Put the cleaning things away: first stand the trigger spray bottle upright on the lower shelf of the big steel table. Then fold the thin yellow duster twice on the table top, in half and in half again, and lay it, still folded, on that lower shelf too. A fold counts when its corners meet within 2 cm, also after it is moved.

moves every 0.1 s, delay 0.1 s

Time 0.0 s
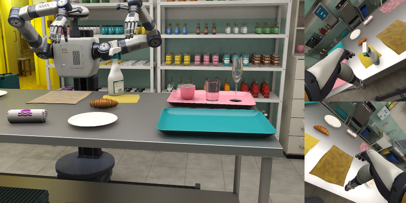C514 R373517698500600500485500401096t515488623i521606624m504606625r487607622l472604602e296484739 L469512710500600500515500599096t515512623i521394624m504394625r487393622l472396602e505519786

hold
R500497500 L500497500
R500490500e500491500 L500490500e500490500
R500482500e500482500 L500482500e500482500
R500476500e500476500 L500476500e500476500
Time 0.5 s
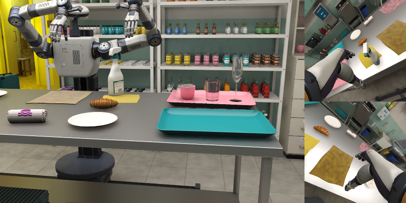C514 R373514698500600500485500401096t515488623i521606624m504606625r487607622l472604602e296483739 L469510710500600500515500599096t515512623i521394624m504394625r487393622l472396602e505517786

R500477501e500477500 L500476500e500476500
R500481500e499478499 L500480500e501481499
R500489500e499486499 L500489500e501490498
hold
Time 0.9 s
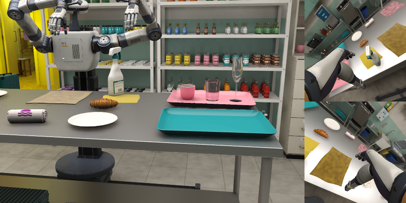C514 R373506698500600500485500401096t515488623i521606624m504606625r487607622l472604602e296473739 L469500710500600500515500599096t515512623i521394624m504394625r487393622l472396602e505508786

hold
hold
R500499500
hold
hold
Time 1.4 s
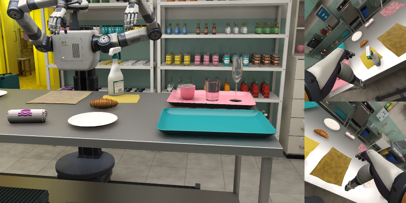C514 R373505698500600500485500401096t515488623i521606624m504606625r487607622l472604602e296472739 L469500710500600500515500599096t515512623i521394624m504394625r487393622l472396602e505507786

B500505500
B500513500
B500523499
B500531499
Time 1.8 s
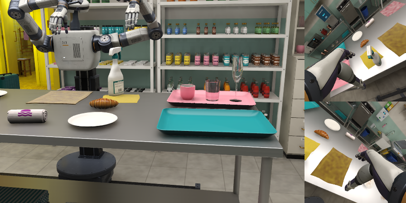C514 R376505698500600500485500401096t515488623i521606624m504606625r487607622l472604602e298472739 L471500710500600500515500599096t515512623i521394624m504394625r487393622l472396602e507507786

B500538499
B501546500
B501553499
B500557499
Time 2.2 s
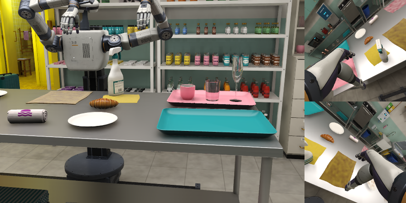C514 R394505695500600500485500401096t515488623i521606624m504606625r487607622l472604602e314472736 L489500707500600500515500599096t515512623i521394624m504394625r487393622l472396602e523507783

B500561499
B500565499
B500568498
B500570498
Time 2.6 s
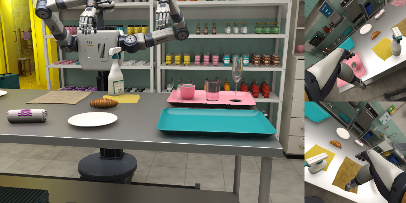C514 R421505691500600500485500401096t515488623i521606624m504606625r487607622l472604602e341472732 L516500702500600500515500599096t515512623i521394624m504394625r487393622l472396602e550507778

B500569499
B500568499
B500566499
B500563498
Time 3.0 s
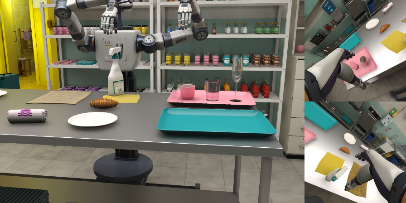C514 R451505686500600500484500401096t515488623i521606624m504606625r487607622l472604602e371472728 L547500697500600500516500599096t515512623i521394624m504394625r487393622l472396602e580507773

B500558499
B500554499
B499548499
B499541499
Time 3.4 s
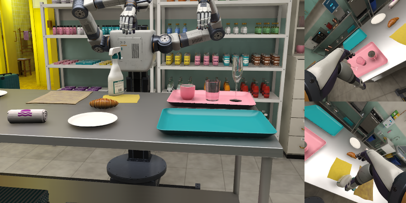C514 R476505682500600500484500401096t515488623i521606624m504606625r487607622l472604602e396472724 L571501692500600500516500599096t515512623i521394624m504394625r487393622l472396602e606507768

B500533499
B500524499
B500516500
B500508500
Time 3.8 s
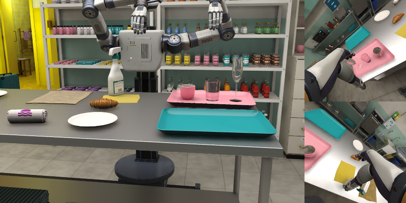C514 R489505680500600500484500401096t515488623i521606624m504606625r487607622l472604602e411472722 L585501690500600500517500599096t515512623i521394624m504394625r487393622l472396602e620507765

hold
hold
hold
hold
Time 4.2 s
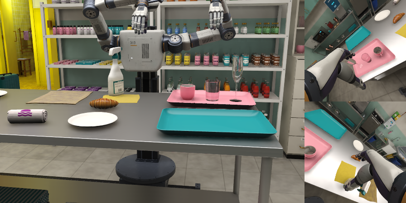C514 R489505680500600500483500401096t515488623i521606624m504606625r487607622l472604602e413472722 L585500690500600500517500599096t515512623i521394624m504394625r487393622l472396602e622507765

hold
hold
hold
hold
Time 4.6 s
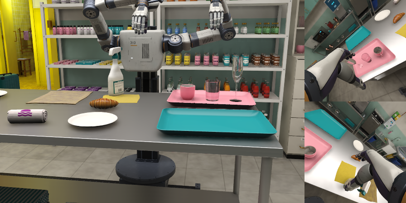C514 R490505680500600500484500401096t515488623i521606624m504606625r487607622l472604602e413472722 L585500690500600500516500599096t515512623i521394624m504394625r487393622l472396602e622507765

hold
R501501500501500499500
R503503501502500497500
R506505503503500495500e499502499
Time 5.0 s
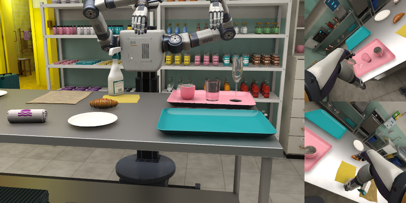C514 R490506680501600501484501401096t515488623i521606624m504606625r487607622l472604602e413472722 L585500690500600500516500599096t515512623i521394624m504394625r487393622l472396602e622507765

R509507505505500493500e498502499
R512508507508500490500e498503498
R515509508510500488500e496505497
R518509510511501485500e496506496
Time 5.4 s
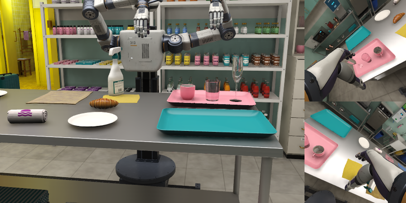C514 R494509683512599510484512402096t515488623i521606624m504606625r487607622l472604602e412473721 L585500690500600500516500599096t515512623i521394624m504394625r487393622l472396602e622507765

R521509512514502482500e494508495
R523507515516503480500e494509495
R524504516518504479500e493509495
R527500517521505476500e493510495
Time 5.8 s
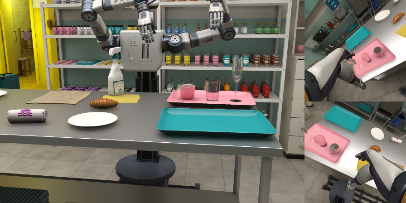C514 R504511689536589529487536408096t515488623i521606624m504606625r487607622l472604602e410476719 L585500690500600500517500599096t515512623i521394624m504394625r487393622l472396602e622507765

R528496517524507474500e492512494
R529489516527510473500e492513493
R528482514530512472500e491514493
R526476510532513472500e491515494
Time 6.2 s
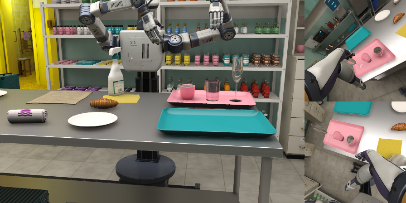C514 R517507697567555550496570428096t515488623i521606624m504606625r487607622l472604602e408481716 L585500690500600500516500599096t515512623i521394624m504394625r487393622l472396602e622507765

R523470504536515471500e490517494
R518464496539517471500e490517494
R513460487542519471500e489518494
R506460476545520472500e489519494
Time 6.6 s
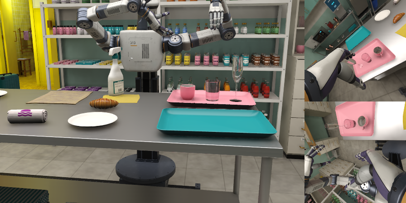C514 R526492698589497546518594472096t515488623i521606624m504606625r487607622l472604602e404487714 L585500690500600500517500599096t515512623i521394624m504394625r487393622l472396602e622507765

R500462465548521473500e489520494
R492467454551521473500e489521494
R484475445554522474500e489522495
R477487436556522475500e489522496
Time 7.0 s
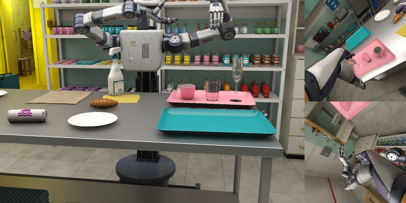C514 R526475681585448497550582528096t515488623i521606624m504606625r487607622l472604602e400494711 L585500690500600500516500599096t515512623i521394624m504394625r487393622l472396602e622507765

R471499432558521475500e489522497
R467513431559521477500
R466526437558519479500
R470533449554517481500
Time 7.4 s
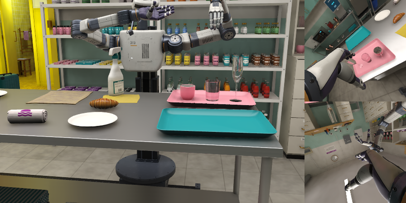C514 R514477650559458431581524554096t515488623i521606624m504606625r487607622l472604602e396502710 L585500690500600500517500599096t515512623i521394624m504394625r487393622l472396602e622507765

R476535462550514483500
R482533475546512486500e496504501
R485531484543511488500e498503500
R482530489543511490500e497502501
